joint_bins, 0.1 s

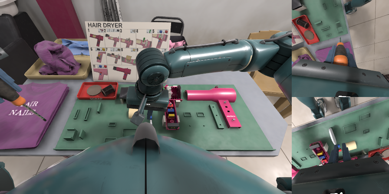R joints 88 19 -91 120 85 -86 105, 318 2 136, 4 7 -100, 7 100 7, 13. L joints 109 83 -79 130 111 -110 110, 295 331 284, 1 0 -100, -86 50 -1, 29. Torso joints 404. Base. Head 0 52. Camera 105 0 505, 62 0 -78, 0 -100 0

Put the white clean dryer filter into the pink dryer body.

125 129 124 130 124 129 127 30 128 128 128 128 128 128 128 0 128 128 128 128 128 128
